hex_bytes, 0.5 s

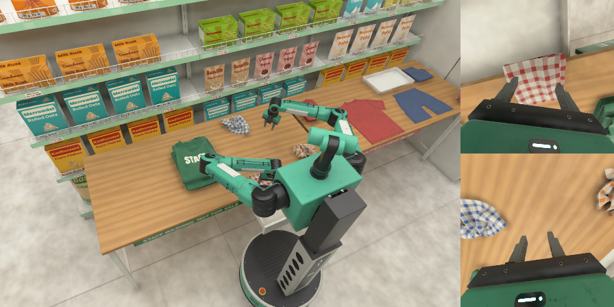R 316 1395 1377, -4 100 8, 87 7 -49, 43. L 285 1507 1004, -10 99 14, -99 -10 -3, 80. Base. Camera 2359, 3 77 63, 100 -4 0

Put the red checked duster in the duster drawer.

8008008008008008009B08AD7B07C8762683BB44DB800800800
